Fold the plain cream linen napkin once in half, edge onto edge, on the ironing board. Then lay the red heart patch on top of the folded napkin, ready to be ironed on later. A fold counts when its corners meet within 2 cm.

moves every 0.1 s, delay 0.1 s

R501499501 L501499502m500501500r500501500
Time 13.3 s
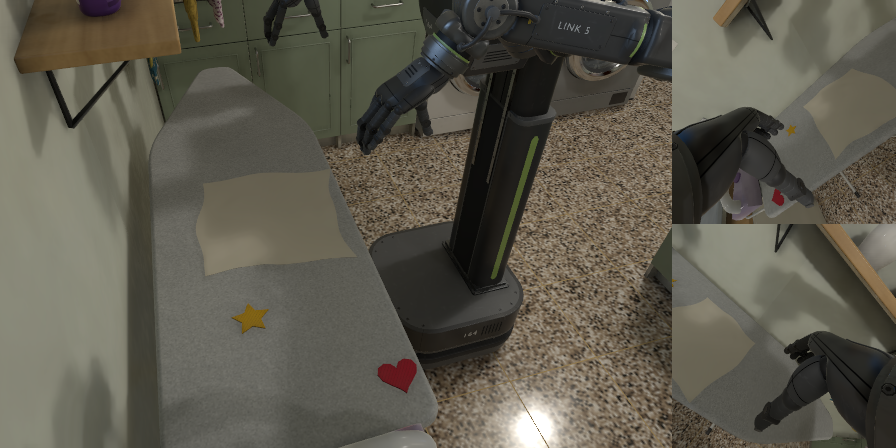C543 R482603493500600500404500473081t513490603i518589604m503590605r489590602l476588586e507541574 L520606415500600500596500527080t513510603i518411604m503410605r489410602l476412586e616578424

R500505499t500506501i500494501m500494500r500494500l500496502 L497504502t500494501i500506501m500506500r500506500l500504502
R499513495500501500500t500511501i500489501m500488500r500488500l500491504 L490512503500501500500t500489501i500511501m500512500r500512500l500509504
R498525489500502500500t500511501i500487501m500488500r500488500e492515482 L480523505500502500500t500488501i500513501m500512500r500512500
R497535483499503501500t500511500i500490500m500488500r500489500l500495502e485526476 L471533506500503501500t500489500i500511500m500511500r500511500l500505502
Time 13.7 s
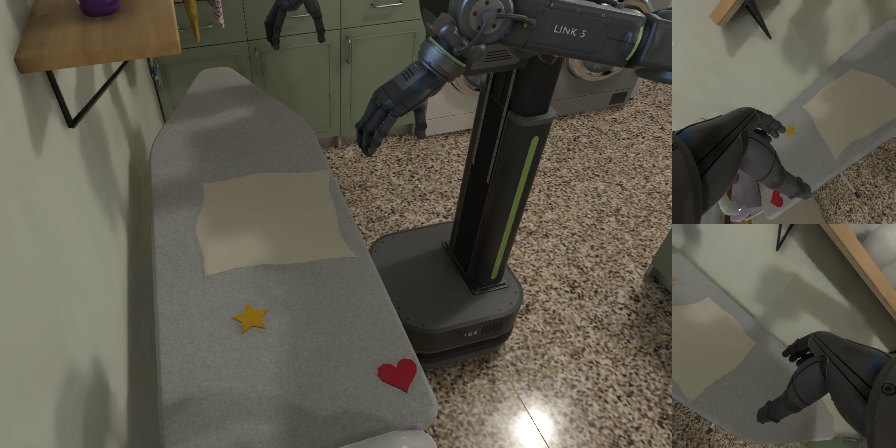C543 R481606492500600501404500473070t513498605i518580606m503581605r490581602l476581589e506542573 L519608415500600500596500527070t513502605i518420606m503419605r489419602l476419589e615578423

R496544479500503501500i500498500m500499500r500495500l501495502e478538472 L465540507500503501500t500487500i500505500m500503500r500505500l501505502
R496547477499503501500t501523499i500490500m500495500r500496500l501495502e476545472 L462544507499503501500t500499500i500500499m500502500l501505502
R496548477t500502500i500498500m500497500e477550472 L461544508499503501500t500496500i500502500m500502500r500502500
R496548477499503501500t501513498i500492499m500493499e480553473 L461544509t500502500i500501500m500503500
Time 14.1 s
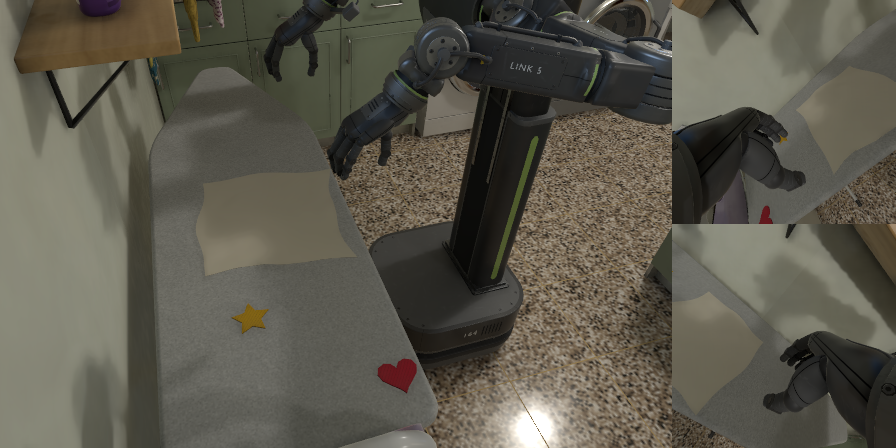C543 R480620485499600501403500477044t513515605i518570606m503573605r490573602l477575591e500552565 L507621417500600500597500523054t513493605i518427605m503426605r490426602l477425591e605587418

R496548478t500491500i500503500m500499500e483556473 L462544509500502501500
R496549478499503501500i500503500e487558474 L462545509500503501500t500501500
R497544480e491554478 L465540508
R498535484499502500500e494548483 L471532507499502501500
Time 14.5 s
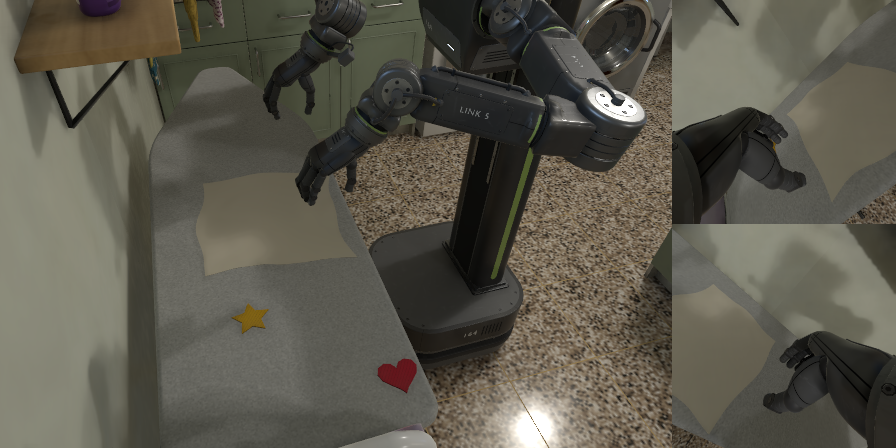C543 R478635477499600500402499479050t513509605i518571606m503571605r490572602l477574592e494569556 L494636419500600501598500520052t513493605i518428605m503428605r490428602l477426592e592603415

R499523490e497534488 L481521505
Re499519493 L491511504
hold
R501500501
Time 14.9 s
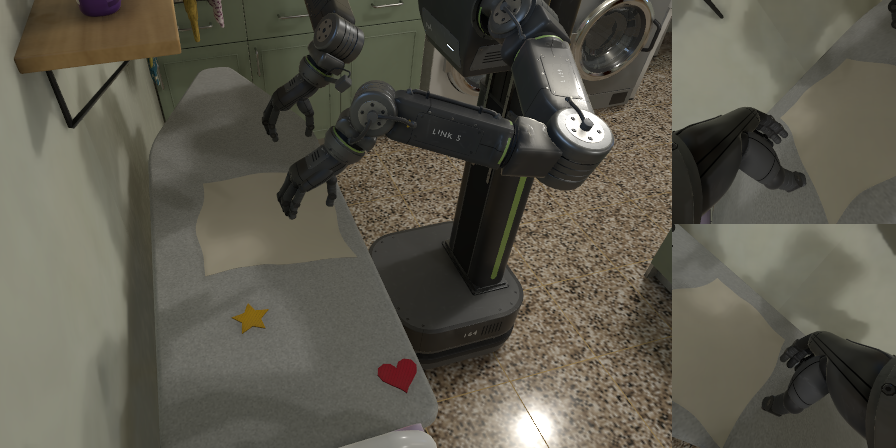C543 R477643473499600500402499481052t513507605i518572606m503571605r490572602l477574592e492582552 L488643421499600500598501519052t513493605i518428605m503428605r490428602l477426592e585612416

R501499501500500501500
hold
hold
hold
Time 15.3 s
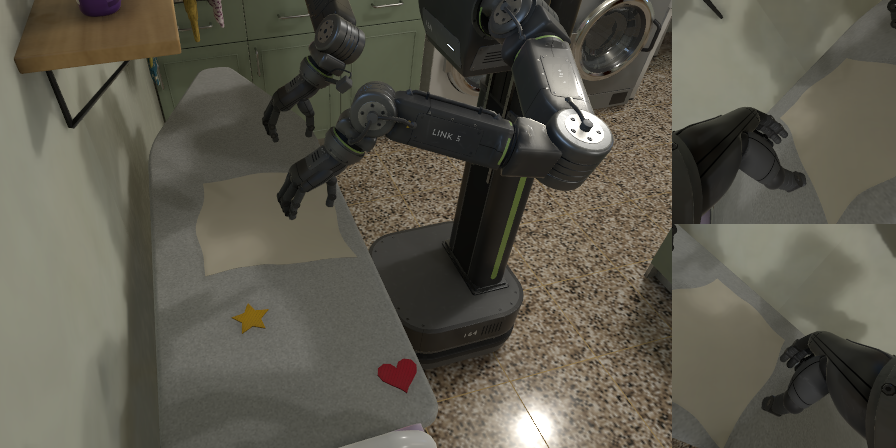C543 R477643473498600500402499481052t513507605i518572606m503571605r490572602l477574592e493582552 L488643421499600500598501519052t513493605i518428605m503428605r490428602l477426592e585613416

hold
R501499503 L501498502
L502497502
hold
R501499502
hold
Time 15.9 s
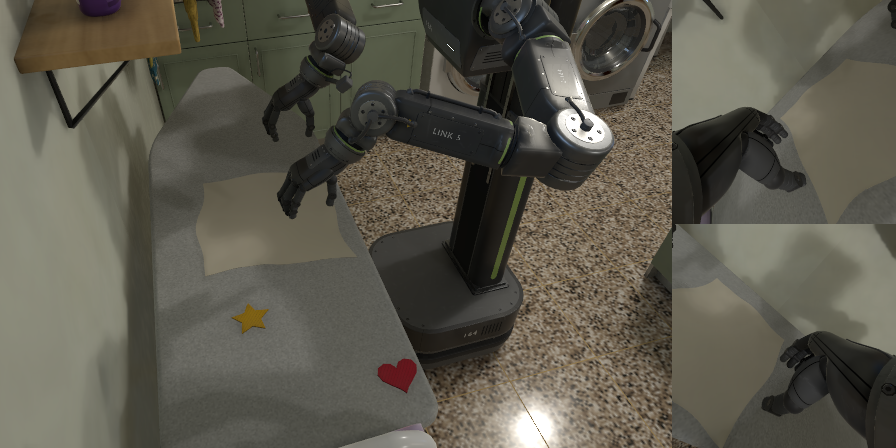C543 R477643473498600500402498481052t513507605i518572606m503571605r490572602l477574592e492582552 L488643421499600500598501519052t513493605i518428605m503428605r490428602l477426592e585612416

hold
R494505500e498512498 L494506500
R487513498e496524499 L486513498
R477523496e495538499 L476523496
R471531495e498540495 L470530495
